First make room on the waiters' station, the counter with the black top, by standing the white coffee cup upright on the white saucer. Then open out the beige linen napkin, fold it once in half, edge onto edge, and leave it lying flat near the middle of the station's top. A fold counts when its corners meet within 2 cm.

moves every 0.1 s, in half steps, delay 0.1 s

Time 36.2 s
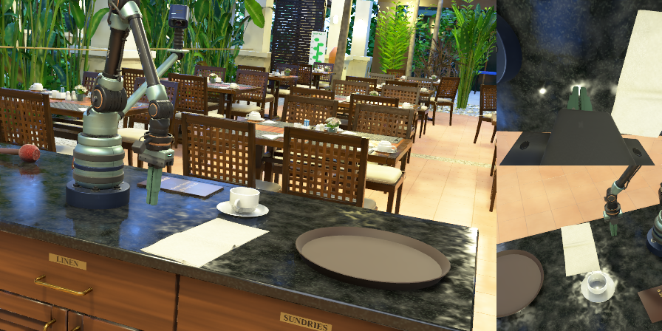C513 R445612612491599509586513451002

R462544522514500514500
R475532517510500509512
R485520511507500506500
R493510505503500503509
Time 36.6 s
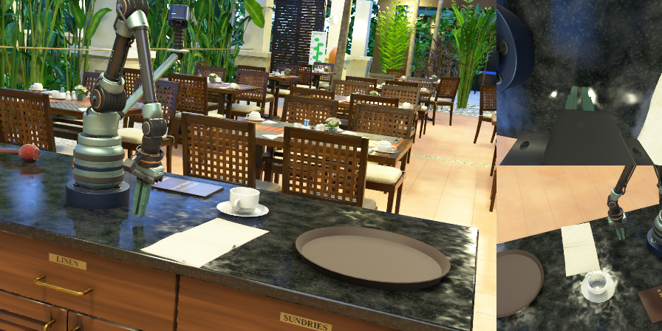C513 R439620616483597518585523452014

R495504504503500503500
R493500505503500503504
R492496506503500503500
R492490506503500503500
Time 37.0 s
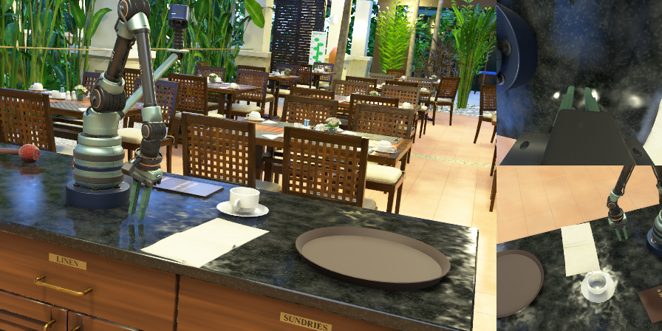C513 R437620617481596520584526453020

R495476504
R498464501
R500474500
hold
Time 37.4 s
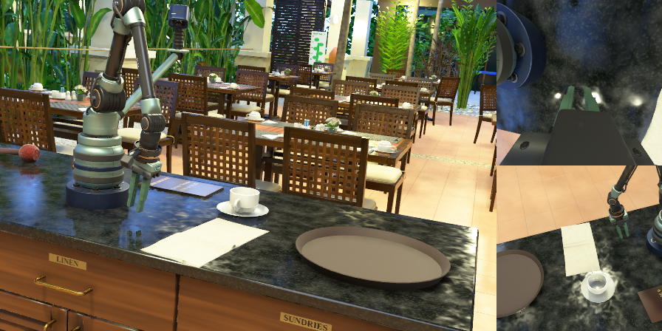C513 R437614618481596521584527453020

hold
hold
R522490486493500494500
R549480471485500489500
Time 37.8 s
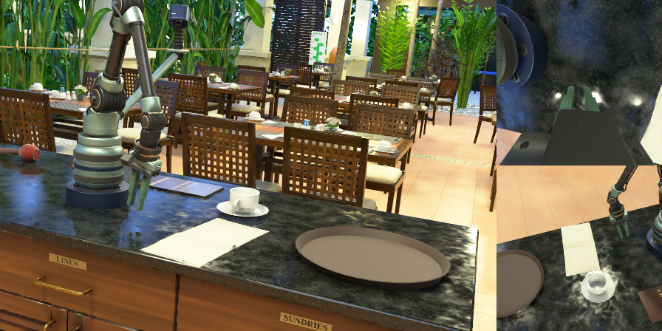C513 R437614617481596521584527453020

R570480460484500487500
R582488453486500488500
R587494449490500491500
R588498446493500494500
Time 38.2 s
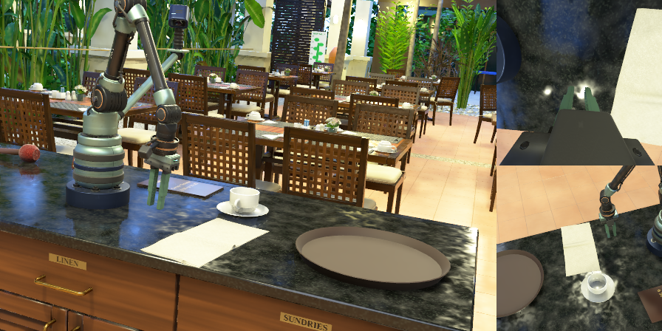C513 R456610607490599509586513451020

R590500445493500494500
R588500446493500494500
R589500448493500494500
R589500448492500492497
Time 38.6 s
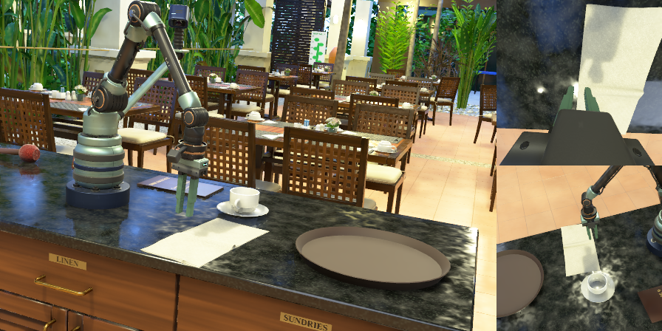C513 R473610597493600506586509450020

R589502448494500492500
R587508449495500493500
R577522455496500495500
R566534462
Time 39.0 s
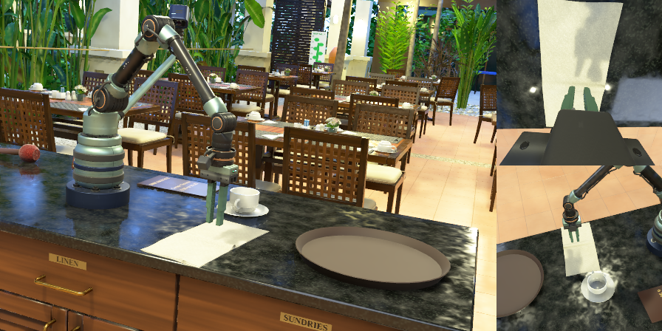C513 R494613584498600502587503450017

R549536471
R531530481
R515516489
hold
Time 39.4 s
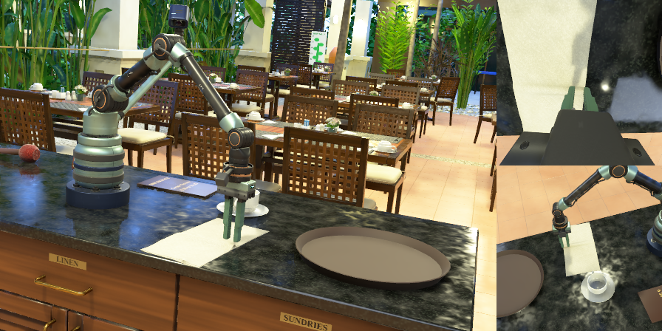C513 R502619580498600501587502450017

hold
R500500500499500498500
hold
hold
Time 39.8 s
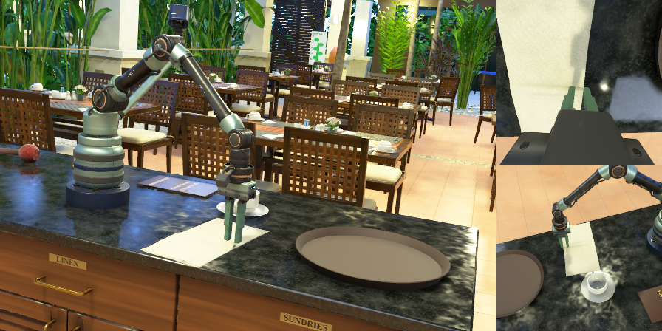C513 R502619580499600501587501450017

R500502500
R500506500
R501512502
R501514502
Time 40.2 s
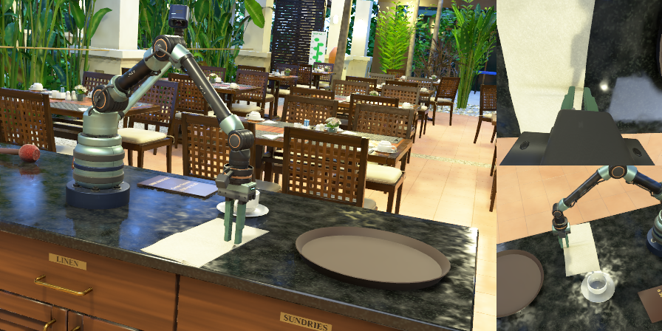C513 R502620580499600501587501450017

R500514500
hold
R500504500
R500504500
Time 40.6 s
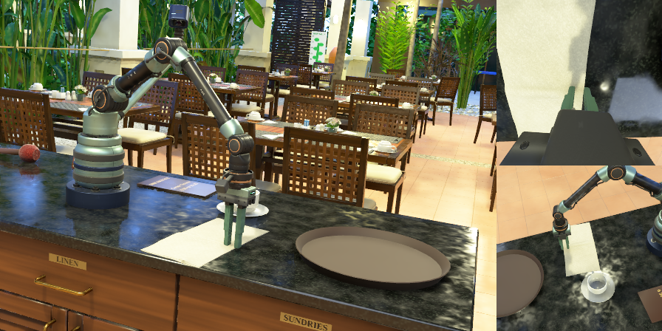C513 R502622580499600501587501450017

R500504500
hold
R500502500501500502500
hold
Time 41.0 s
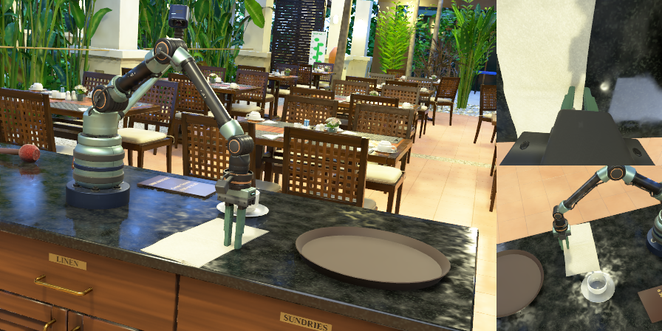C513 R502622580499600501587502450017

hold
hold
R500504500498500496500
R500504500496500495500
hold
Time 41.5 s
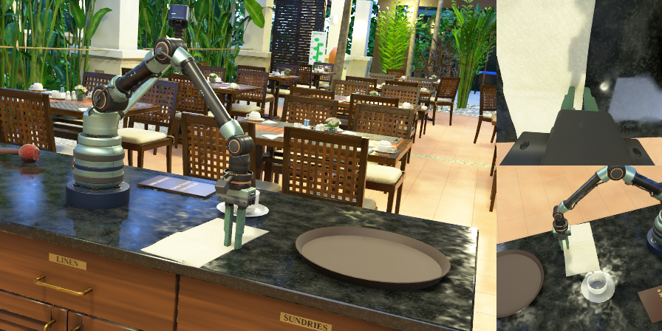C513 R502623580500600500587500450017

hold
hold
R500504500499500498500
R500504500498500496500
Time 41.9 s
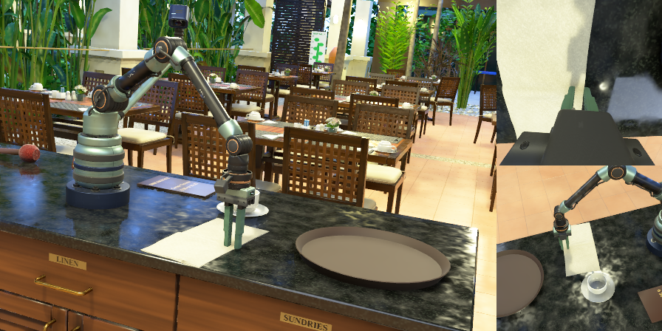C513 R502622580501600499587499450017

R500504500497500497500
hold
hold
hold
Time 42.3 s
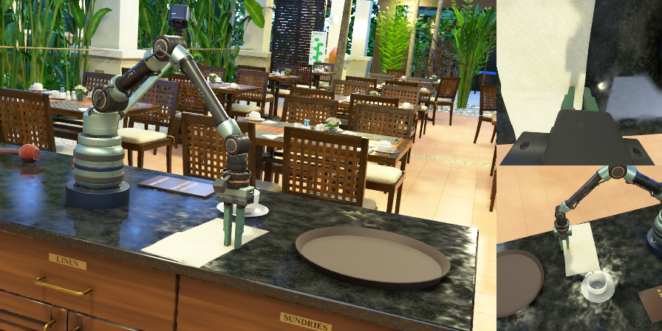C513 R502622580502600498587497450017

R500504500500500500491
R500504500500500500491
R500504500499500498491
R500504500499500498503
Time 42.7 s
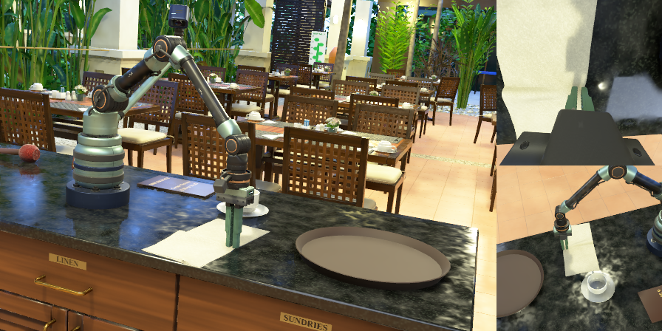C513 R502622580502600498587497450007

R500504500500500500497
hold
hold
R500504500500500500506
